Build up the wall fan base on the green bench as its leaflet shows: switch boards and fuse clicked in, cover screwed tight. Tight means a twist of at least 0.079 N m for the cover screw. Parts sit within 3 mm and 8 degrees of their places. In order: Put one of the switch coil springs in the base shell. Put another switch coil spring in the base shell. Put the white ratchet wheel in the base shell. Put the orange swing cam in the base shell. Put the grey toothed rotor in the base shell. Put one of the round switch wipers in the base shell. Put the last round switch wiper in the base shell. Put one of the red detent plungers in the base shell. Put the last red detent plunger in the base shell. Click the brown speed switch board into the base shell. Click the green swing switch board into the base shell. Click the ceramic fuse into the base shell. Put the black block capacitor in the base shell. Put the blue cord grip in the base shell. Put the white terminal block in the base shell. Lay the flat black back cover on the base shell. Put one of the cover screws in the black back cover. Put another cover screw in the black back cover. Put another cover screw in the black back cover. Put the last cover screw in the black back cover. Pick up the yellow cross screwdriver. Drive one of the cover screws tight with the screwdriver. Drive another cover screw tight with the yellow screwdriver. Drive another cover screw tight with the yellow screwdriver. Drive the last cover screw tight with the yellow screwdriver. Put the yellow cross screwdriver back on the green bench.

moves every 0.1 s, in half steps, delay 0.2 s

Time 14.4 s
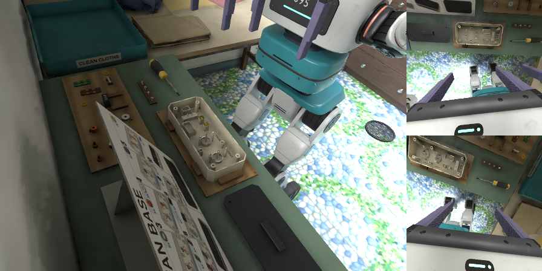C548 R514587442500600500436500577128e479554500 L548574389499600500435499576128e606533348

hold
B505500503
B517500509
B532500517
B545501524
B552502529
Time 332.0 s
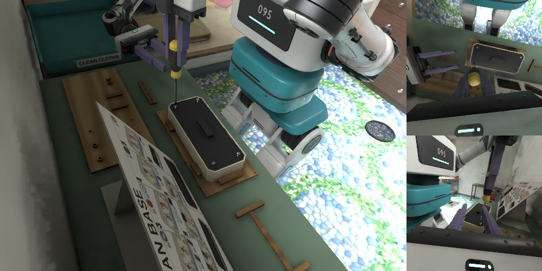C548 R489611414575507434434500425044e468582524 L492596396501600500576499435029e545533344

hold
hold
hold
hold
hold
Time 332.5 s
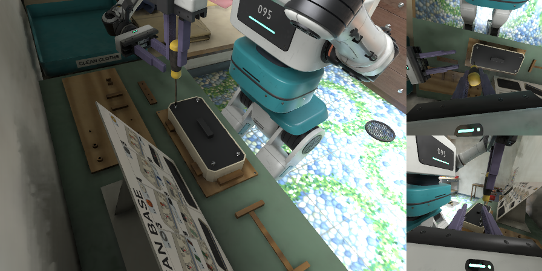C548 R489611414575507434434500425044e468582524 L492596396501600500576499435029e545533343

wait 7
L500498500
hold
L500496500
L501494502498500501500
hold
hold
hold
hold
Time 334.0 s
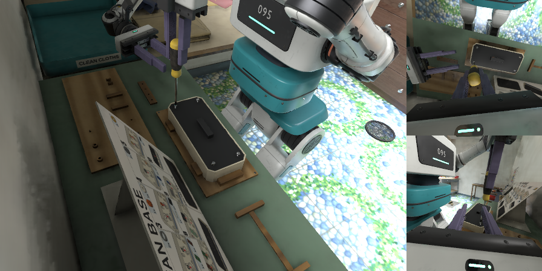C548 R489611414575507434434500425044e468582524 L493595396500600499576499435029e545532344

hold
hold
hold
hold
hold
hold
hold
hold
L498498501
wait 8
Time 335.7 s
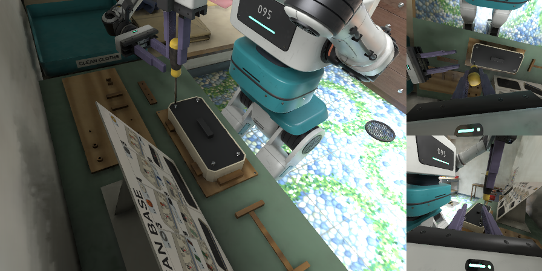C548 R489611414575507434434500425044e468582524 L492595396500600499576499435029e545532344

hold
hold
hold
L502500499
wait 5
L500498500
L500496500
L500494500
L500494500
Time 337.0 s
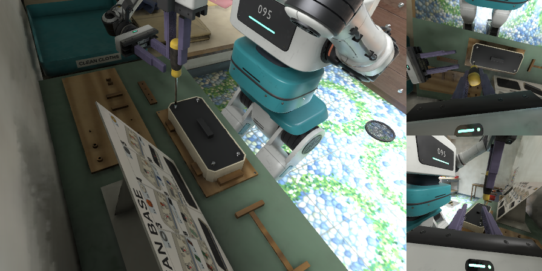C548 R489611414575507434434500425044e468582524 L493595396500600499576499435029e545532344

L500496500
hold
hold
hold
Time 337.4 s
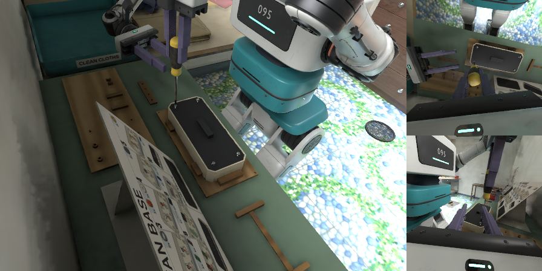C548 R489611414575507434434500425044e468582524 L493594396500600499576499435029e545532344

L500498500500480500500
L500498500500446500500
L500500500500424500500e511480509
L500500500500418500500e512476511
L500498500500418500500e512476511
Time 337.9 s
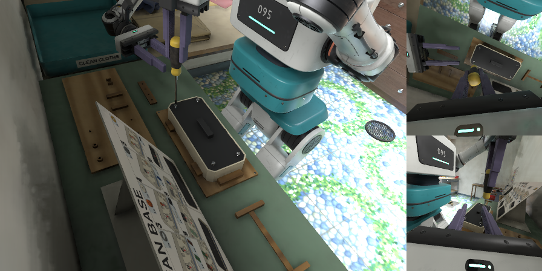C548 R489611414575507434434500425044e468582524 L493594396501600499590499457029e546531345

L498498501500418500500e511476512
L500500500500416500500e512478514
L500500500500416500500e512478514
L500498500500418500500e513478515
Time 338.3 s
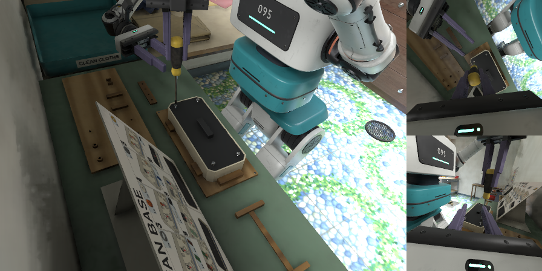C548 R489611414575507434434500425044e468582524 L493594396501600500596499527029e549524348

L498498501500416500500e513478515
L500500500500416500500e514478517
L500500500500418500500e514478517
L500500500500418500500e515478518
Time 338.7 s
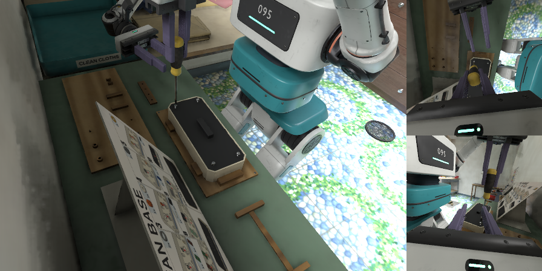C548 R489611414575507434434500425044e468582524 L493594397501600500561499580029e552519352

L502498499500416500500
L500498500500416500500e507492507
L500500500500416500500e503496505
L500500500500416500500e503498500
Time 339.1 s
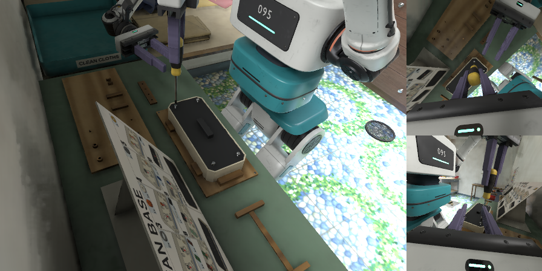C548 R489611414575507434434500425044e468582524 L493594397500600501509499600029e554516355

L498498501500416500500e500500497
L498500501500418500500e500500497
L500500500500418500500e499502496
L500500500500436500500e502502496
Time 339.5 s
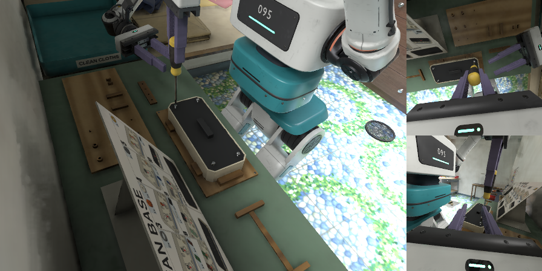C548 R489611414575507434433500425044e468582524 L492594397500600501447499585029e554516355

L500500500500468500500e502500499
hold
hold
hold
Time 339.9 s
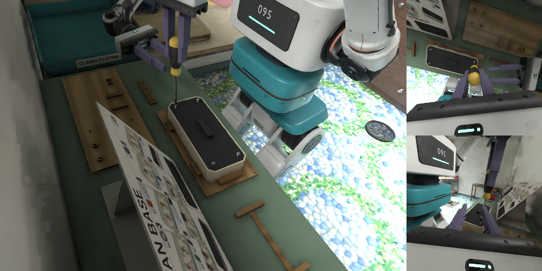C548 R489611414575507434434500425044e468582524 L492594397500600500420499560029e554516355

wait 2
L500502500
L500504500
L500506500
L501506502
L501506502
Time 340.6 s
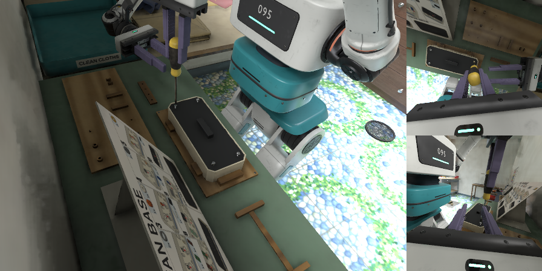C548 R489611414575507434434500425044e468582524 L492595397500600500420499560029e554516355

L500504500
L500504500
L500506500
L500506500
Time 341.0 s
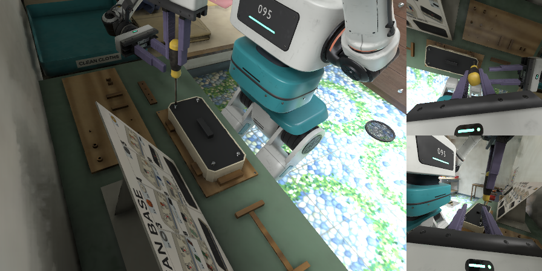C548 R489611414575507434434500425044e468582524 L492596397500600500420499560029e554516355

L500506500
hold
L499500498
hold
L500500500
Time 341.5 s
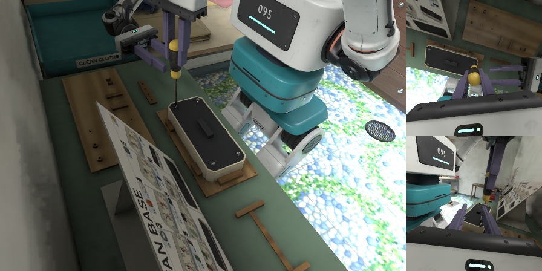C548 R489611414575507434434500425044e468582524 L492596397500600500420499560029e553516355

hold
hold
hold
hold
hold
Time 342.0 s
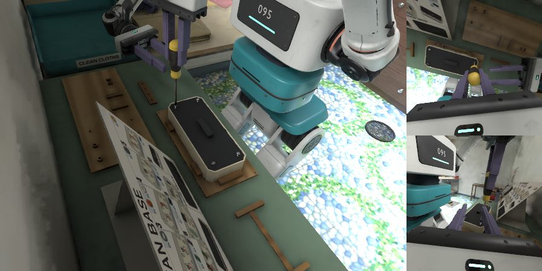C548 R489611414575507434434500425044e468582524 L492596397500600500420499560029e553516355

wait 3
L500502500
hold
L500504500
L500504500500504500500
L500504500500510500500
L500504500500514500500
L499504498502516499500
L499504498502518499500
L500504500500516500500
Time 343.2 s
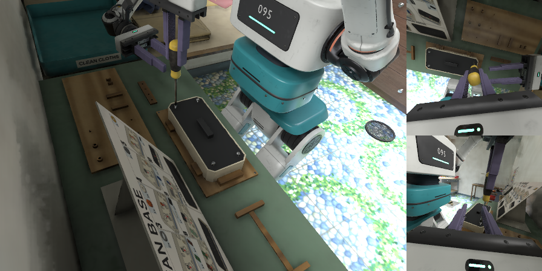C548 R489611414575507434434500425044e468582524 L492596397500600500424500565029e553517354

L500504500500516500500
L500504500500516500500
L500504500500516500500
L500504500500516500500
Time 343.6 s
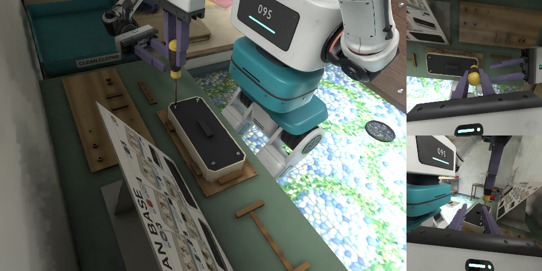C548 R489611414575507434434500425044e468582524 L492596397500600501432499574029e552518353

L500504500500518500500
L500504500500518500500
L500504500500516500500
L500504500500516500500
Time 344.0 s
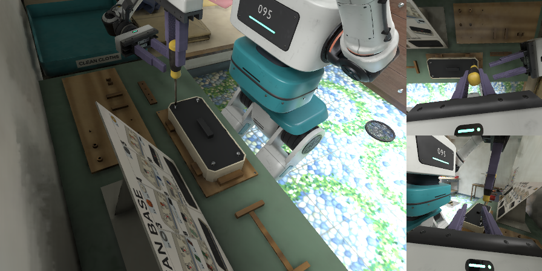C548 R489611414575507434434500425044e468582524 L492596397500600501442499582029e552520352

L500504500500516500500
L500504500500516500500
L500504500500516500500
L500504500500516500500
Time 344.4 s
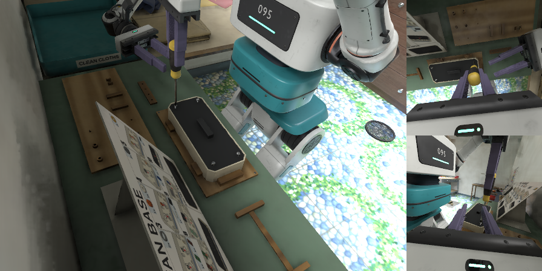C548 R489611414575507434434500425044e468582524 L492596397500600500454500589029e551521351

L499504498502516499500
L499502498502516499500
L500502500500516500500
L500504500500516500500
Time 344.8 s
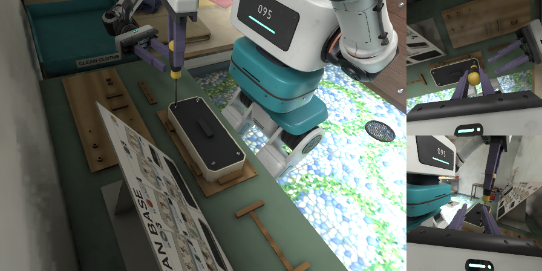C548 R489611414575507434434500425044e468582524 L492596397500600501463499593029e550522350

L500504500500516500500
L500504500500516500500
L500504500500518500500
L500502500500516500500
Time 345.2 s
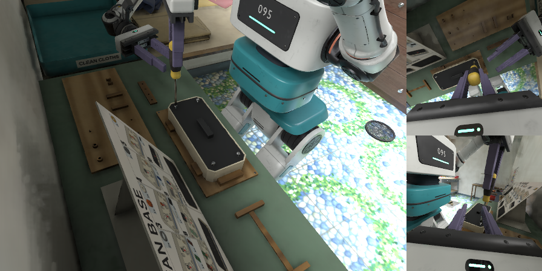C548 R489611414575507434434500425044e468582524 L492596397500600501475499597029e549523349

L500504500500516500500
L500504500500516500500
L500504500500516500500
L500504500500516500500
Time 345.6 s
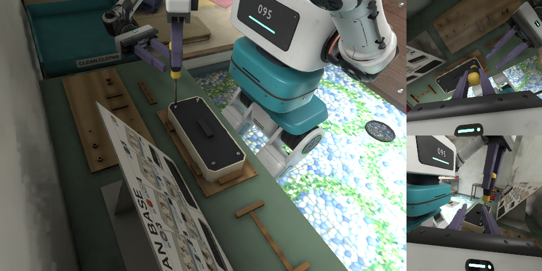C548 R489611414575507434434500425044e468582524 L492596397500600501487499599029e549525348

L500504500500516500500
L500502500500516500500
L500500500500494500500
hold
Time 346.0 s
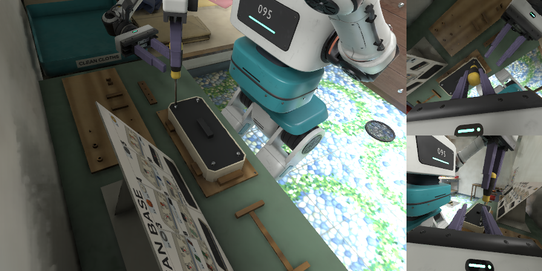C548 R489611414575507434434500425044e468582524 L492596397500600501499499600029e548526347

hold
hold
hold
hold
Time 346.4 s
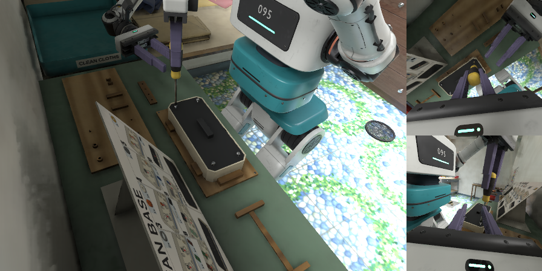C548 R489611414575507434434500425044e468582524 L492596397500600501497500600029e548526347

L500502500
L500504500
L500506500
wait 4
L500504500
hold
hold
hold
L500506500
L500508500
hold
hold
L500508500500508500500
L500508500500522500500
L500510500500532500500
L499508498502536499500
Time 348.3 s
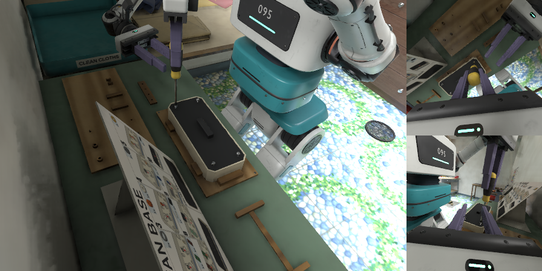C548 R489611414575507434434500425044e468582524 L492596397500600500501500600029e548526347

L498508497502536499500
L500508500500536500500
L500508500500536500500
L500508500500536500500
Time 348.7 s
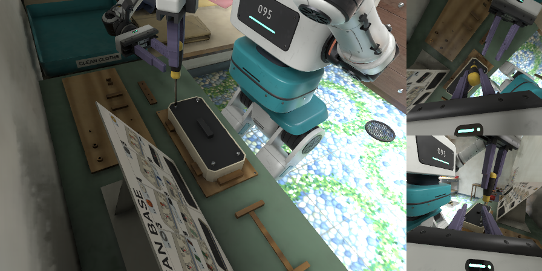C548 R489611414575507434434500425044e468582524 L492596397501600501524499597029e547529346

L500508500500536500500
L500508500500536500500
L500508500500536500500
L500508500500536500500
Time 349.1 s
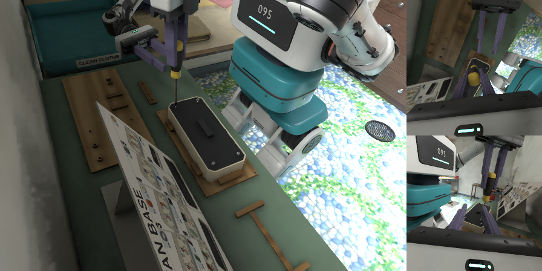C548 R489611414575507434434500425044e468582524 L493596397500600500549500587029e546531345

L498508497502536499500
L498508497502536499500
L500508500500536500500
L499508498500536500500
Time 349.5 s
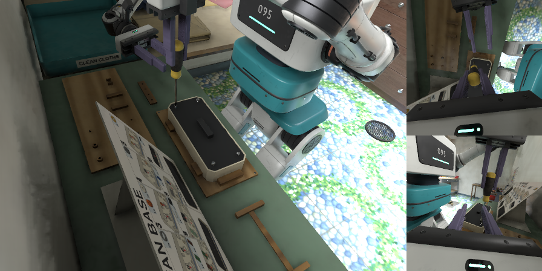C548 R489611414575507434434500425044e468582524 L493596397501600500571499571029e544534344

L499508498500536500500
L499508498500536500500
L499508498500536500500
L499508498500536500500
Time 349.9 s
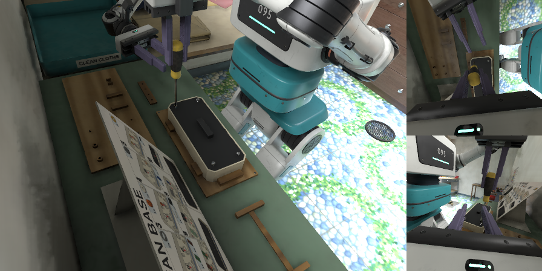C548 R489611414575507434434500425044e468582524 L492596397501600500587499549029e543536343

L499508498500536500500
L499508498500536500500
L499508498500536500500
L499508498500536500500
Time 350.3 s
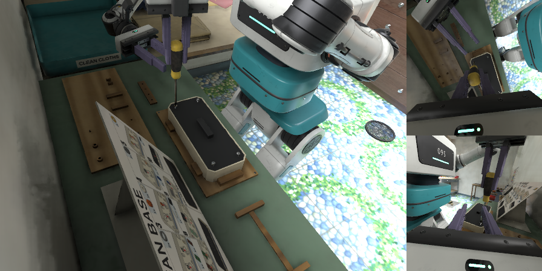C548 R489611414575507434434500425044e468582524 L492596397501600500597499524029e542539342

L501508502498536501500
L501508502498536501500
L499508498500536500500
L498508497502536499500
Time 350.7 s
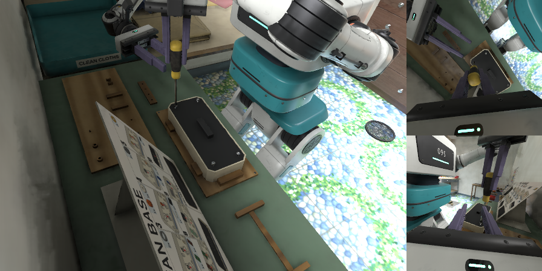C548 R489611414575507434434500425044e468582524 L493596397501600499600499494029e541541342

L499508498500536500500
L499508498500536500500
L499508498500536500500
L499508498500536500500
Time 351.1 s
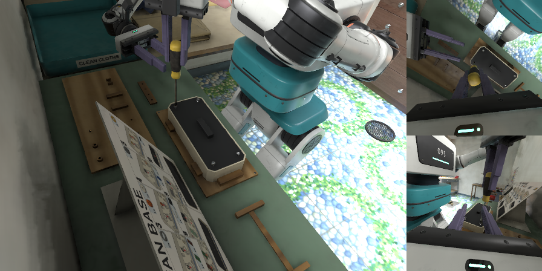C548 R489611414575507434434500425044e468582524 L492596396501600499595499470029e540543341

L499508498500536500500
L499508498500536500500
L499508498500536500500
L501508502498536501500
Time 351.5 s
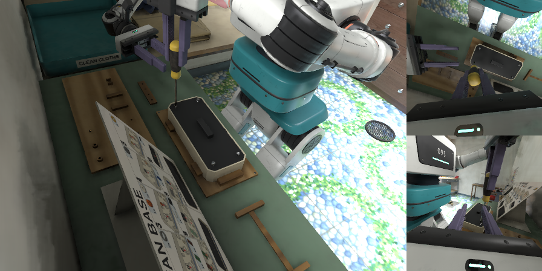C548 R489611414575507434434500425044e468582524 L492596396501600499584499446029e539545341

L501508502498536501500
L499508498500536500500
L498508497502536499500
L500508500500536500500
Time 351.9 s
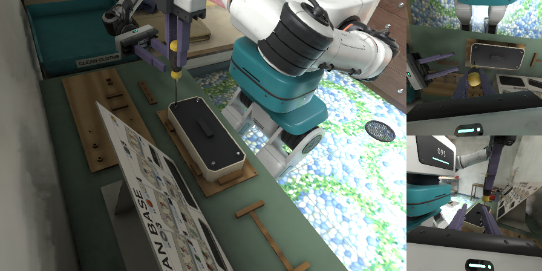C548 R489611414575507434434500425044e468582524 L493596396500600499566499425029e539547341

L499508498500536500500
L499508498500536500500
L499508498500534500500
L499508498500534500500
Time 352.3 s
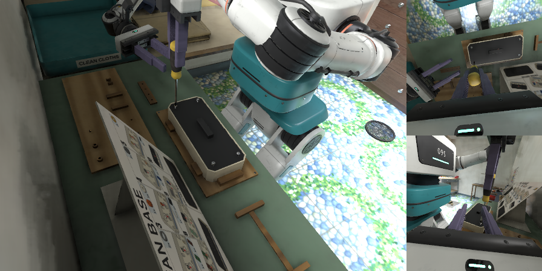C548 R489611414575507434434500425044e468582524 L492596396500600499544499410029e538549341

L499508498500536500500
L498508501499536498500
L498508501499536498500
L500508500500536500500
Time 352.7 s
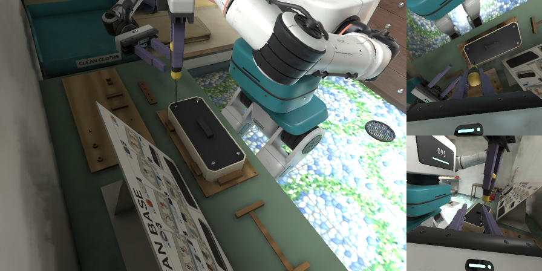C548 R489611414575507434434500425044e468582524 L492597396500600499519499402029e538551341

L500508500500536500500
L500508500500536500500
L500508500500536500500
L498508497502536499500
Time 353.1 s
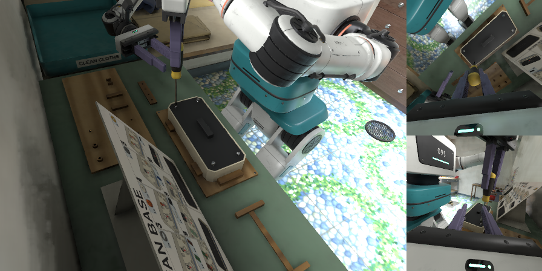C548 R489611414575507434434500425044e468582524 L492597396500600499491499400029e537552341

L498502497502526499500
L500498500500508500500
L501498502498496501500
L499498498500490500500
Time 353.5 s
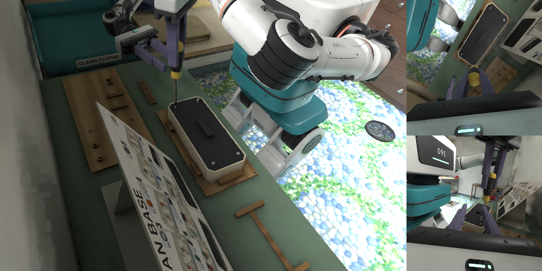C548 R489611414575507434434500425044e468582524 L492597396500600499468499405029e536554341

L500498500500492500500
L500496500
L500494500
L500494500
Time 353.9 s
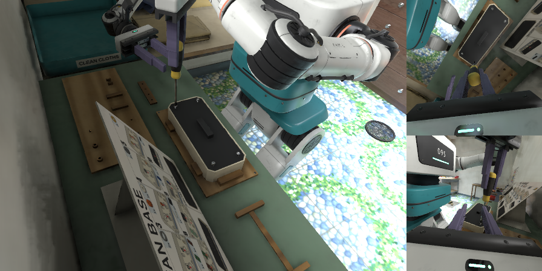C548 R489611414575507434434500425044e468582524 L492596396500600499472499404029e536553341

hold
L500498500
hold
hold
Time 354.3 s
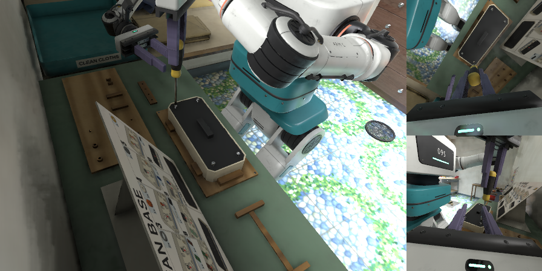C548 R489611414575507434434500425044e468582524 L492595396500600499472499404029e536553342

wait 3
Le505492497
L500500500500494500500e509482496
L500500500500462500500e519456496
L500500500500428500500e529434499
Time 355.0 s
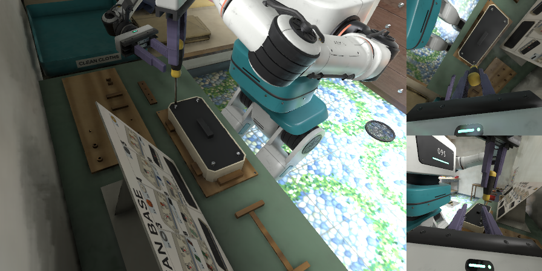C548 R489611414575507434434500425044e468582524 L492595396499600499474498403029e537551341

L502498499501414502500e526444502
L502498499501412502500e517468503
L499498498500412500500e511478505
L499498498502410499500e509480506
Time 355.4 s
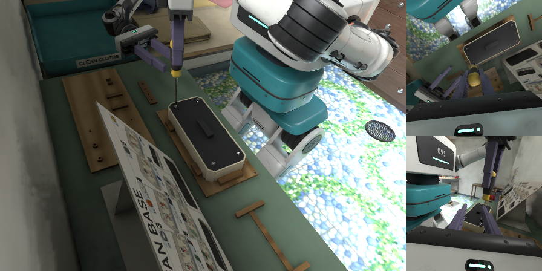C548 R489611414575507434434500425044e468582524 L492595396500600499525499403029e541541341

L501500502500410500500e508480504
L499500498500412500500e509478506
L500500500500412500500e510478508
L500498500500412500500e510480508
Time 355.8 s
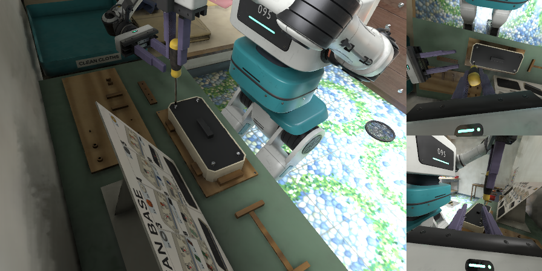C548 R489611414575507434433500425044e468582524 L493595396501600499581499441029e543536342

L500498500500412500500e509480509
L500500500500412500500e506488505
L498500501500410500500e506488505
L501500502500410500500e509482509
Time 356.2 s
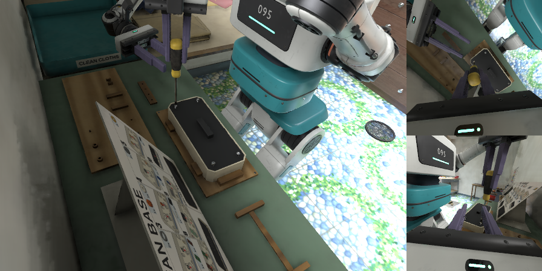C548 R489611414575507434434500425044e468582524 L493595396501600500600499505029e546532344

L500498500500412500500e511478509
L500500500500412500500e511478512
L500500500500410500500e512476514
L500500500500412500500e512476514
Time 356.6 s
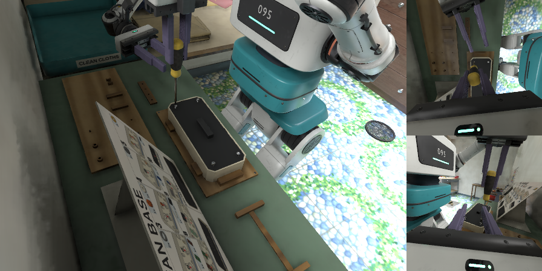C548 R489611414575507434434500425044e468582524 L492595396501600500574499567029e547528346

L500500500500412500500e513476515
L500500500500412500500e514476517
L498500501500412500500e514476517
L500498500500410500500e514476520
